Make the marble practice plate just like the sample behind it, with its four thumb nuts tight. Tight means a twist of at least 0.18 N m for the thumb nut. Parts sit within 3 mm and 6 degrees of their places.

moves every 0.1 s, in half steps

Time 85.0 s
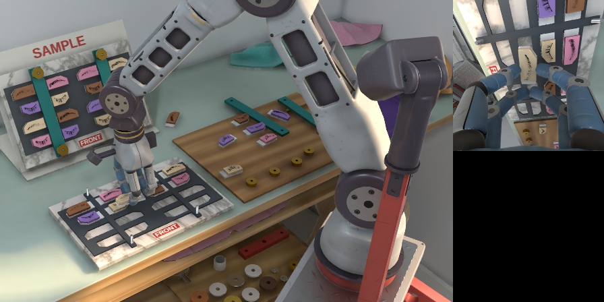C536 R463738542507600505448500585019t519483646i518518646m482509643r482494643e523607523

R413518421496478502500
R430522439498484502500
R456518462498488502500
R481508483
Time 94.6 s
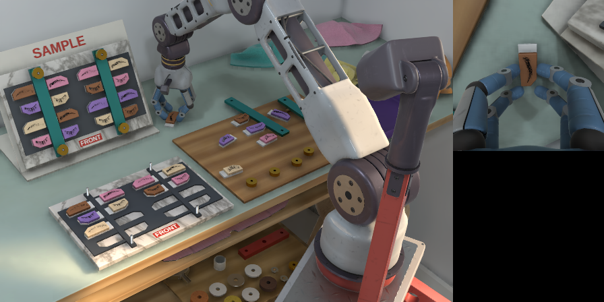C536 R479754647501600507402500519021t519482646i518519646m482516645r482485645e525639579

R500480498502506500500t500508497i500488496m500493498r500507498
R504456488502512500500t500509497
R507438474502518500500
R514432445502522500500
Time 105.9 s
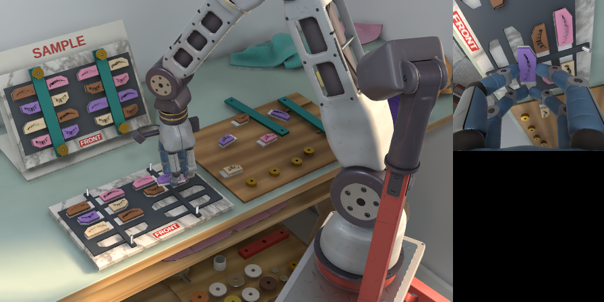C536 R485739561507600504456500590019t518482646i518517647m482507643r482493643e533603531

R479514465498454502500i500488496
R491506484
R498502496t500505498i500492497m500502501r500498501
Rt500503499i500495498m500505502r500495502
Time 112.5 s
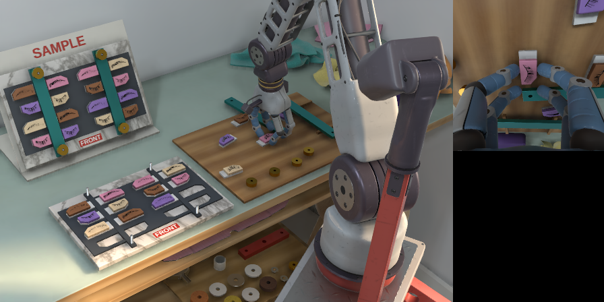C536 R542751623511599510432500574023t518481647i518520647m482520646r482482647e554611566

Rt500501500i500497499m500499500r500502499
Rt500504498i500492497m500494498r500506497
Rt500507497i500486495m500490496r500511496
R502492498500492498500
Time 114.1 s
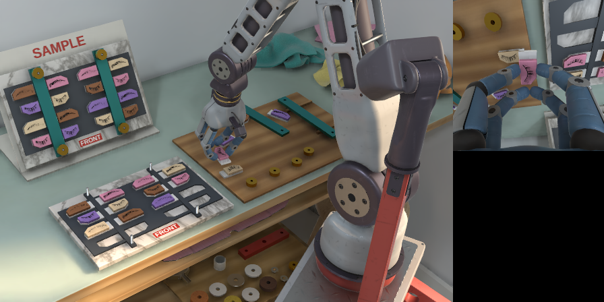C536 R505736582491598516415501448019t518483646i518518647m482509643r482494643e550598534

R410500389500420502500
R412502389498422502500
R412506391498422502500m500500499r500499500
R410508395498420502500
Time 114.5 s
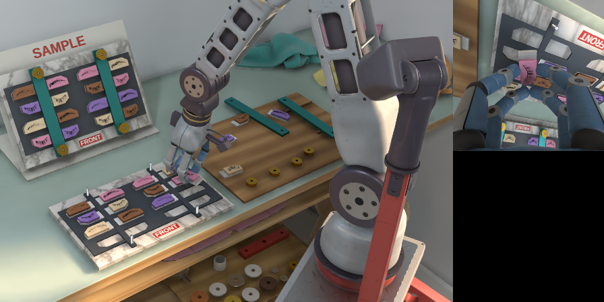C536 R487737560484598509455501411019t518483646i518518647m482509643r482494643e544598527

R406506398498420502500
R404502402498420502500
R408500399498422502500r500501499
R410500397498422504500
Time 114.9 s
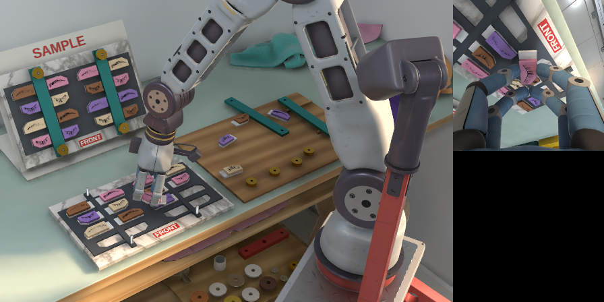C536 R468737540481598499509501400019t518483646i518518647m482509643r482493643e534601522

R412504395496420502500
R420510407496428502500
R435518426498444502500
R458518456498464502500
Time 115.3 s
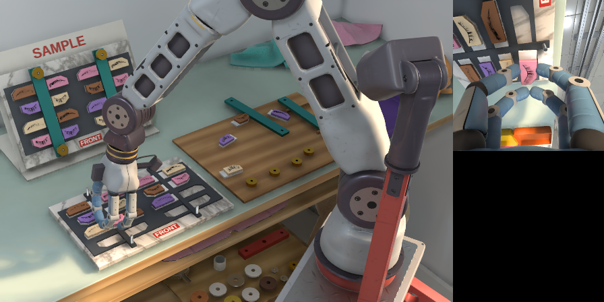C536 R453739521483598489555500416019t518483646i518518647m482509643r482494642e524606517

R479510481
R494502496i500490497m500500501r500499501
Rt500505498i500494498m500504502r500496502
Rt500503499i500496499m500505503r500494503
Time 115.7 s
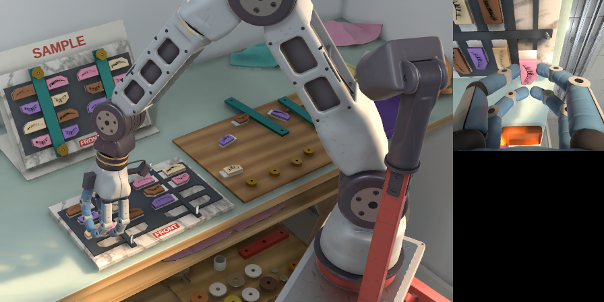C536 R450740518484598487561500421019t518483646i518518647m482510644r482493643e521607516

R500502500i500494498m500504501r500496501
R502516502504500502500t500505499i500492498m500501500r500499500
R504530502508500504500t500506498i500492497m500499499r500502499
R504536500t500507498i500491497m500497499r500503499
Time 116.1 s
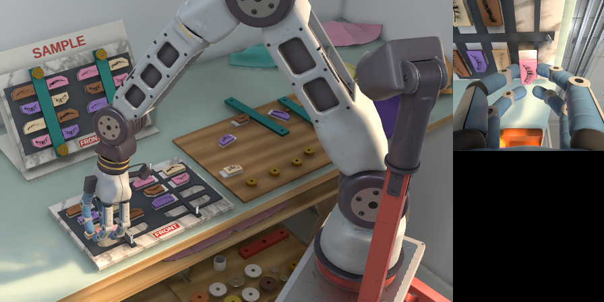C536 R450743519482598490561503421020t518482647i518518647m482513645r482489644e520608516

R502532500
R502522504t500506498m500499500r500501500
R504510506i500492497
R508504506t500505498m500501500r500499500
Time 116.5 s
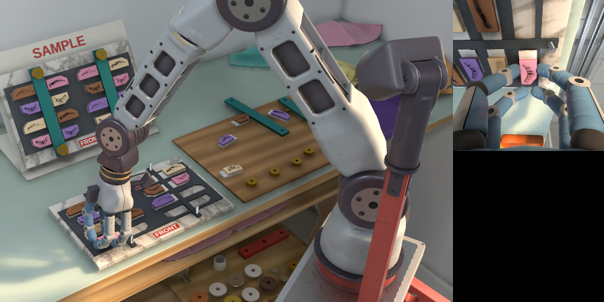C536 R451748519482598491561504421020t518483647i518518647m482511644r482491644e517610517

R508502506t500504498i500495498r500499500
Rt500501500i500498500
Rt501500500i500501500
R502500500502500500500t500499500
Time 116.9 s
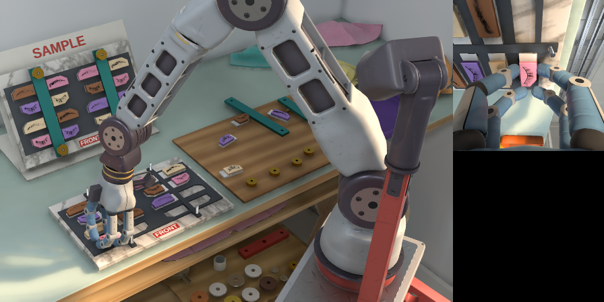C536 R452748520482598491561504421021t518481647i518519647m482512644r482491644e517610517

Ri500501500m500501500r500499500
R500500500t500499500i500501500m500502500
Rt500497500i500503500m500504500r500496500
Ri500503500
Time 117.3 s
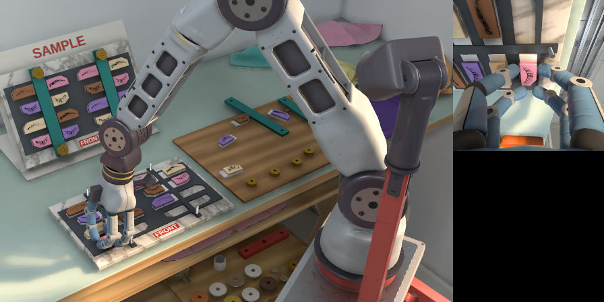C536 R452748520482598492561505421024t518480647i518520647m482513644r482490644e517610517

Ri500502500m500505501r500493501
Rm500505502r500493502
R500500500502500500500m500505502r500493502
R500500498512502498500
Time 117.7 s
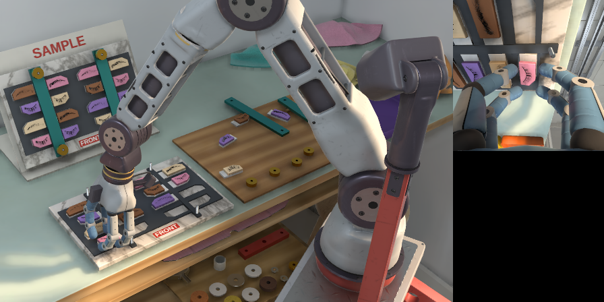C536 R452748520482598492561505421029t518478647i518522647m482519646r482481645e517610517

R498500494524504497500m500502501r500497501
R494498498524504497500
R494498504
R494500512m500501500
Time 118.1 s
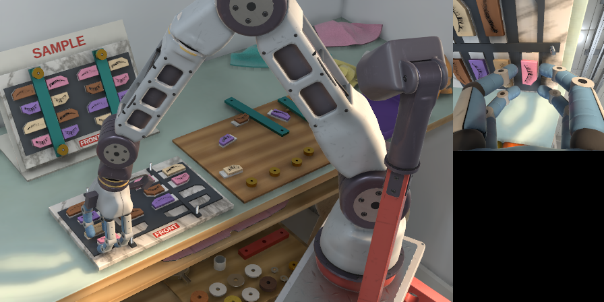C536 R451748520484599505559514421029t518478647i518522647m482521647r482479646e517610512

R492500512r500499500
R496496506
R500490498i500499500
R502492496
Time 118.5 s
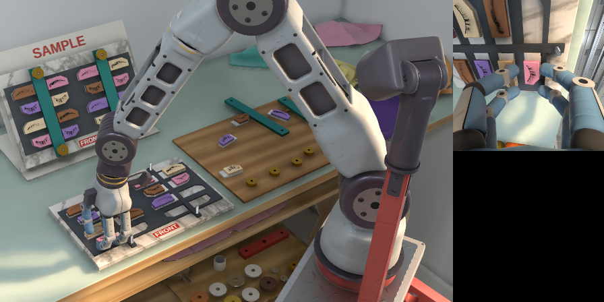C536 R451747522484599505559514421028t518479646i518523647m482522647r482478646e517609513

R502496498
hold
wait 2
R500490498
R500480498500504500500t500498500i500502500m500502500r500498500
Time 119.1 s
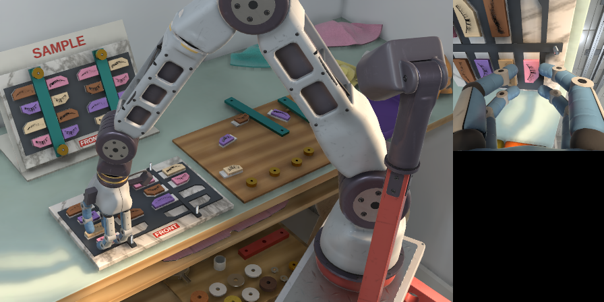C536 R451746521484599505559514421028t518478647i518522647m482522647r482478646e518609513

R504470506500522500500
R511466518500544500500
R521468533498572500500
R530474545498596500500
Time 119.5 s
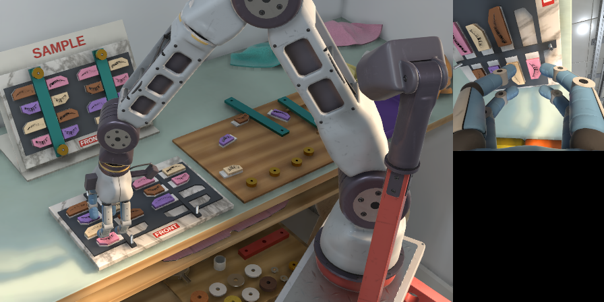C536 R453740525486599509534513407032t518476647i518524647m482524647r482476646e523606513

R534484555498608498500
R536490559498610498500
R536494561498610498500
R536496559498610500500
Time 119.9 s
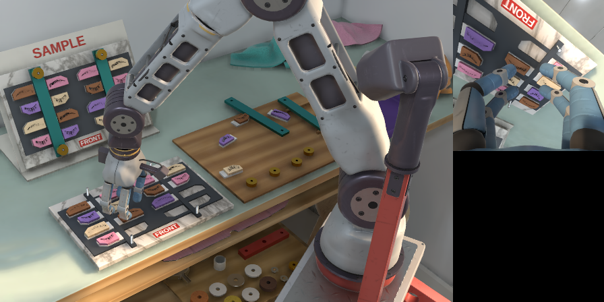C536 R460737535494599514470512405032t518476647i518524647m482524647r482476646e525604516

R534498557498610500500
R534500557498610502500
R534502559498610502500
R534502561500610502500
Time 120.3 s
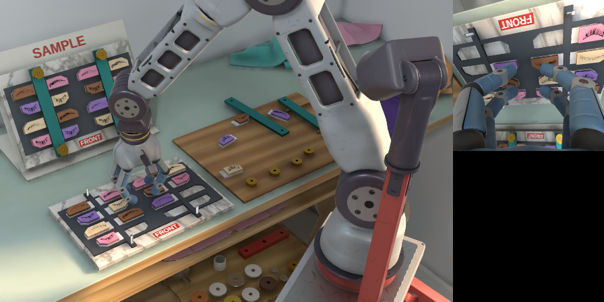C536 R468737548505599512408509461032t518476647i518524647m482524647r482476646e526605522

R536502561500610500500
R536500561500608502500
R538500561500608502500
R538500561500610502500
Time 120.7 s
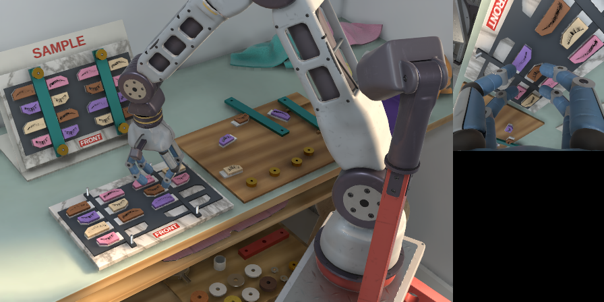C536 R476737560511599505407508535032t518476647i518524647m482524647r482476646e528606530

R538500561502610502500
R538500561502610502500
R536500563502608502500
R537500565502608502500
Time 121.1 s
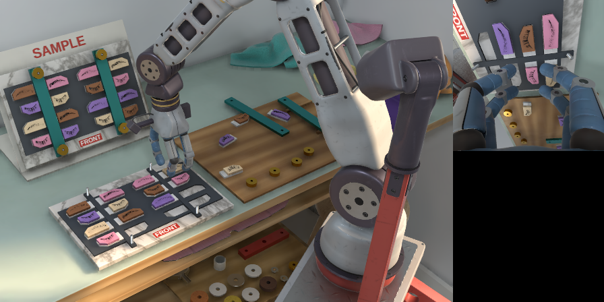C536 R484737572510599497458507590032t518476647i518524647m482524647r482476646e531606538

R534498563504608500500
R536498563504610500500
R536500563504610500500
R538502561502610500500
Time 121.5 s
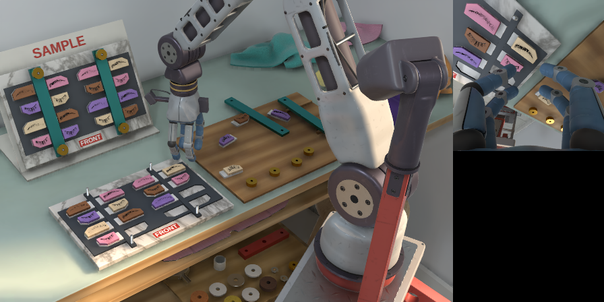C536 R491737584506600493533505594032t518476647i518524647m482524647r482476646e536606545

R536502559502608498500
R536498559502608498500
R536500559504608498500
R538502559504610498500
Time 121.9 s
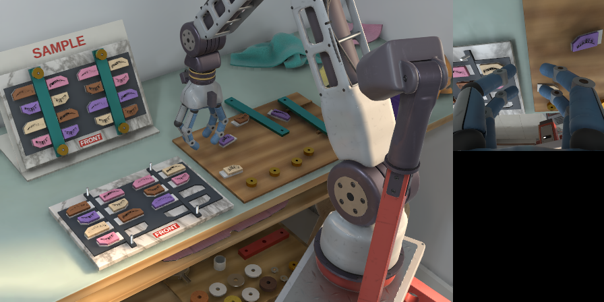C536 R498737596501600491589503546032t518476647i518524647m482524647r482476646e541607551

R538506559502610496500
R538506559502610496500
R534512557500608498500
R532514553500606498500
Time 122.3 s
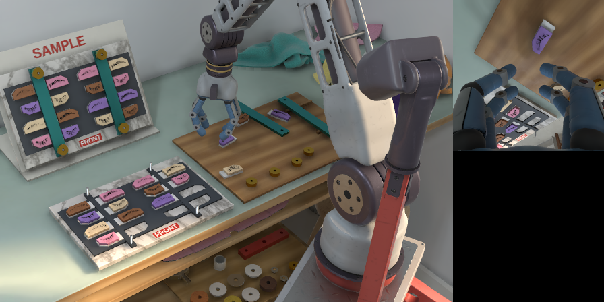C536 R506739608497600493596501471032t518476647i518524647m482524647r482476646e545609557

R526514545500588498500
R519510535500564498500
R511506520500536498500
hold
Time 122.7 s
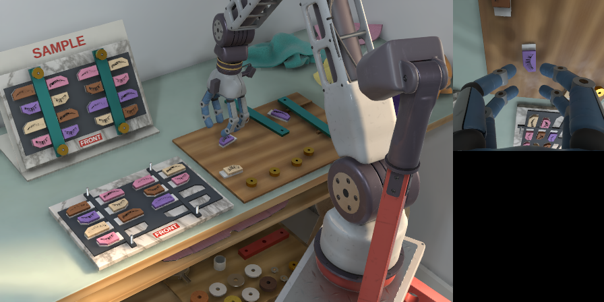C536 R510741615495600494571500430032t518476647i518524647m482524647r482476646e546611561

R500500500
hold
hold
R500522498500494500500
R502544496500488500500
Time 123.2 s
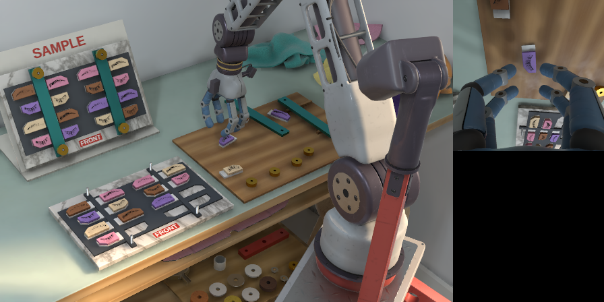C536 R510742615495600495572500430032t518476647i518524647m482524647r482476646e546611562

R500552496500490500500
R500540498t500502500i500498500m500498500r500501500
R498528500t500505500i500494500m500495500r500505500
R500518500t500505500
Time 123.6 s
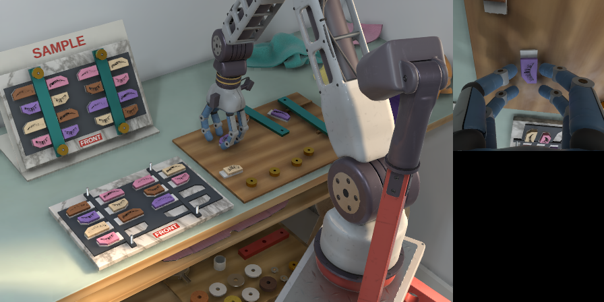C536 R510751615495600494575500434028t518478647i518522647m482522647r482477646e543615566

Rt500505500i500494500m500495500r500505500
Rt500501500i500498500m500499500r500501500
Rt500504498i500493497m500495498r500505498
Rt500507497i500488495m500490496r500509496
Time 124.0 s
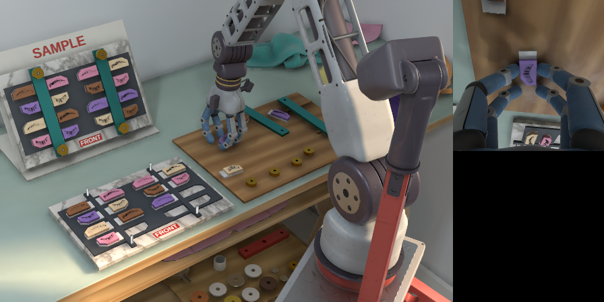C536 R510751615495600495575500433022t518481647i518519647m482518647r482481646e543616567

Rt500508497m500490496r500510496
R500490498500488500500i500489497m500493498r500507498
R498474496500468500500
R493456486500442500500
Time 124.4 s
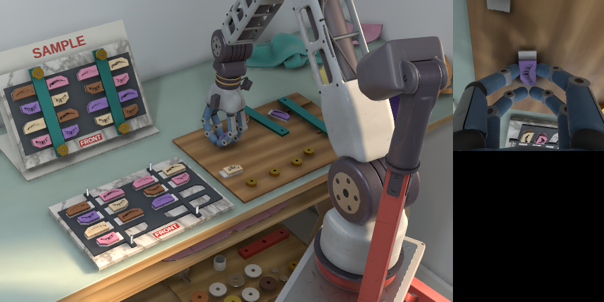C536 R510750614496600494581500441019t518482646i518517646m482508643r482492643e543615566

R487442470498418500500
R474444443498402500500
R457454416498396500500
R446472396496394500500
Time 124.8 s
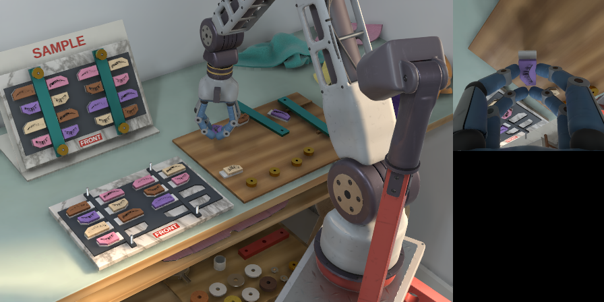C536 R505739604500600492600500500019t518482646i518517646m482508643r482492643e543608555

R444482388496394500500
R446492384496396500500
R447494380498396498500
R447498380498396498500
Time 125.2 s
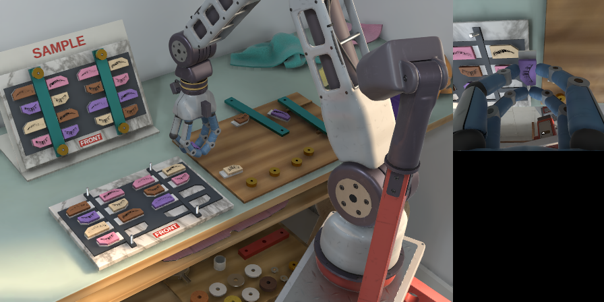C536 R494737581507600493574500567019t518482646i518517646m482508643r482492643e538605543

R447498382498394498500
R447502382498396498500
R445502382498396498500
R443506382498396498500
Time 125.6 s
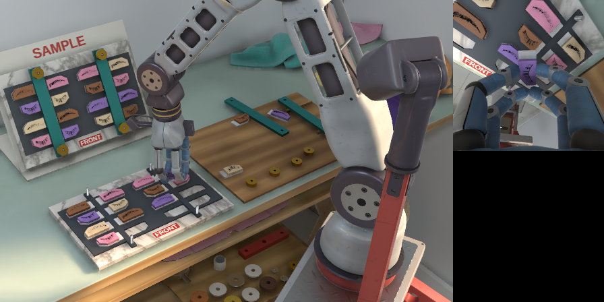C536 R483737557512599500509499600019t518482646i518517646m482508643r482492643e532603530

R442512384498396498500
R448518398498406498500
R459520424498426498500
R476518453498454500500
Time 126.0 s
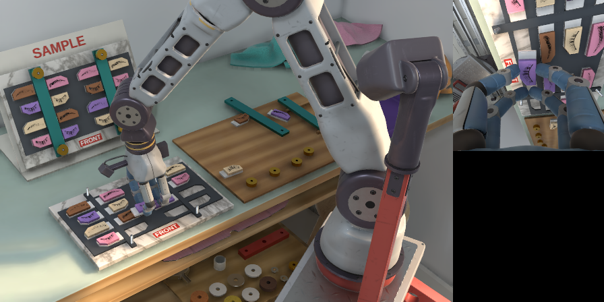C536 R473740537512599507447500585019t518482646i518517646m482508643r482492643e525605519

R489510478500478502500
hold
R500500500498500500500
R500500502498502500500
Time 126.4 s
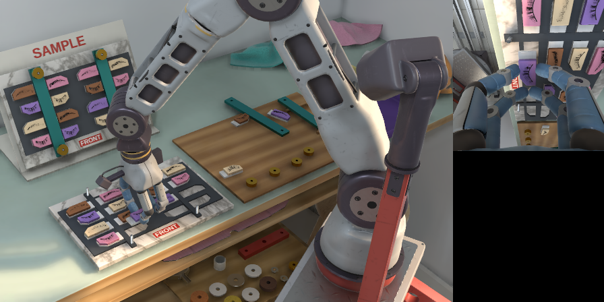C536 R471741534510599508439500579019t518482646i518517646m482508643r482492643e524606518

hold
R500502500t500510497i500486495m500497499r500502499
R500518500504502502500t500515494i500478490m500490495r500510495
R500534502506502504500t500517493i500476489m500488494r500512494
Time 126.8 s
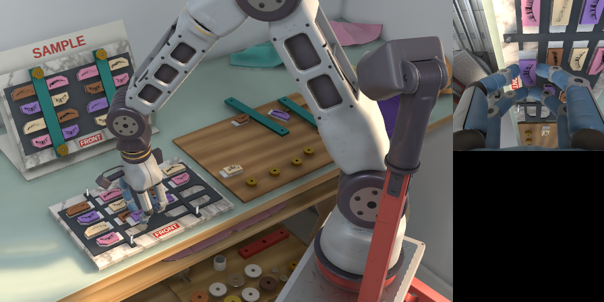C536 R471742535510599508440499580019t518482646i518517646m482506642r482493642e523606518

R502538502r500511495
R500530500502500502500t500516494i500477490m500491496r500509496
R498520498i500478491r500508497
R496512496t500515495i500479492m500492497
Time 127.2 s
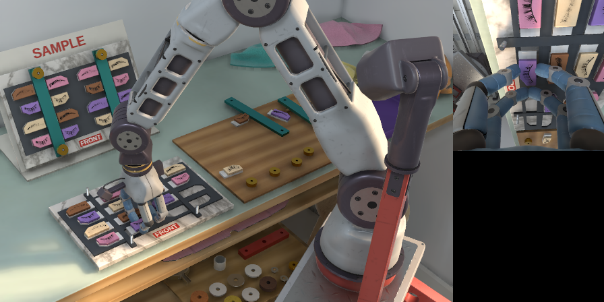C536 R471749535509599511440497580018t518483646i518517646m482505642r482494642e519609518

R494504494t500514495i500480492m500493497r500507497
R494502494t500510496i500485494m500496498r500504498
R496502496t500503499i500494498m500498499r500502499
Rt500499500i500499500m500500499r500499500
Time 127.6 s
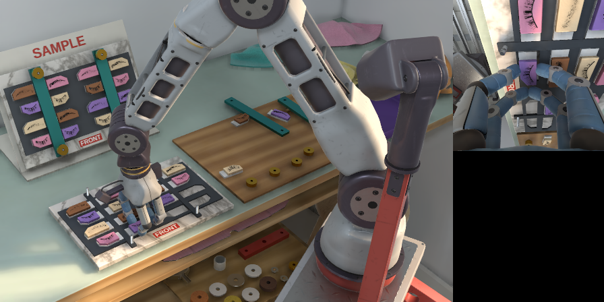C536 R470749534509599511440497580020t518482646i518518647m482506642r482493642e518609518

Ri500500499m500500499
Rt500499500i500501500m500501500r500499500
Rt500499500m500501500r500499500
Rt500497500i500502500m500503500r500497500
Rt500496499i500503500
Rt500498499i500504500
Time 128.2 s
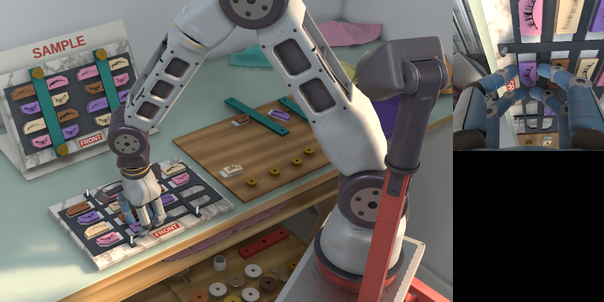C536 R470749534508599511440497580025t518478646i518520646m482509642r482490642e518609518

Rt501500500
R500500500502500502500t500502500
R500496500508498510500i500502500
R502494498513496518500
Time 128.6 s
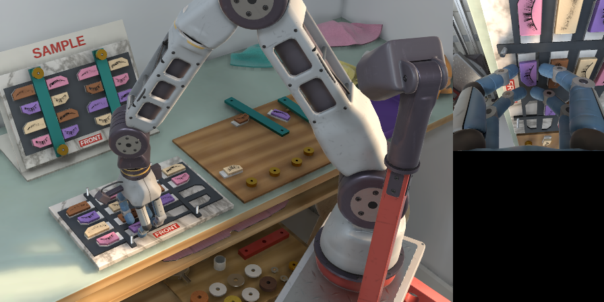C536 R470749534506599513440493579028t518479646i518523646m482510642r482489643e519609517

R500494500509496514500t500500501i500499500m500507502r500494502
R494500504m500509503r500492503
R490500510t500499500m500509503r500492503
R492498512t500499500m500506503r500494502
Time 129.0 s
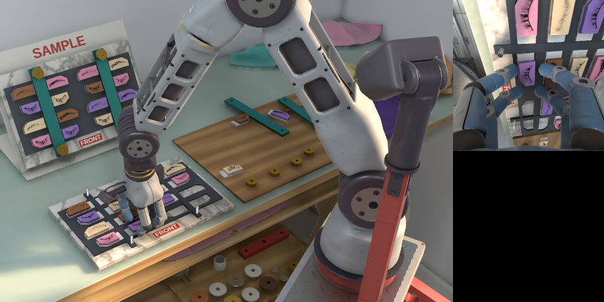C536 R469748534500599517439487578027t518479647i518522646m482518645r482482645e520608516

R496492506
R502488500m500502501
R504490496
hold
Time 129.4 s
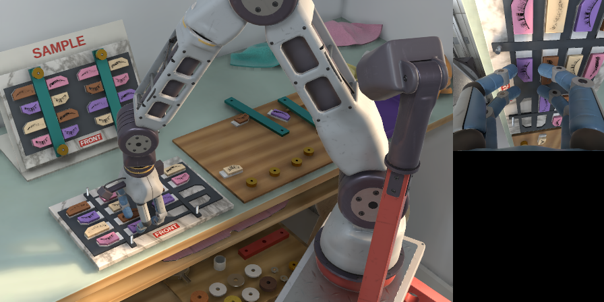C536 R469747535500599517439487578028t518478647i518522646m482521647r482479646e522607516

hold
hold
R502486502t500498500i500502501m500503500r500497501
R508470506498502500500
R523456521496504498500
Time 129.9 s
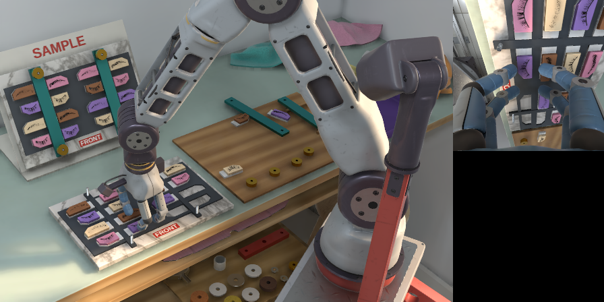C536 R469744535500599516439487578030t518476647i518523647m482523647r482477647e524605516

R538456541496504498500i500501500r500499500
R558466564496506498500
R573482581494506498500
R579492589494506496500
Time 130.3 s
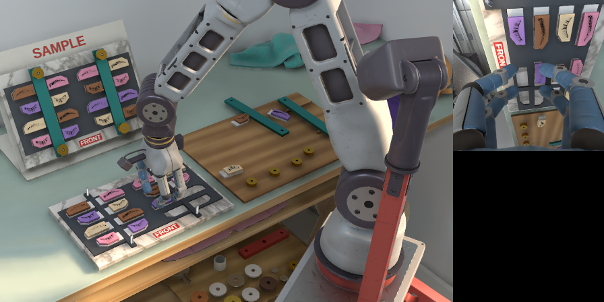C536 R480737547501599513442490581032t518476647i518524647m482524647r482476647e535600521

R579494589496506496500
R579498589496504496500
R584502591496504496500
R586504593496506496500
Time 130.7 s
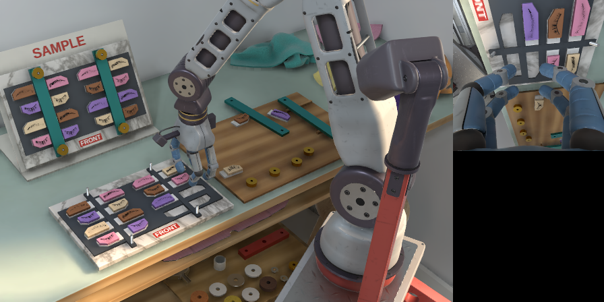C536 R497737565504600509444495583032t518476647i518524647m482524647r482476647e543599529

R588504591496506496500
R583508589496506498500
R577516583496504498500
R561520572498504496500
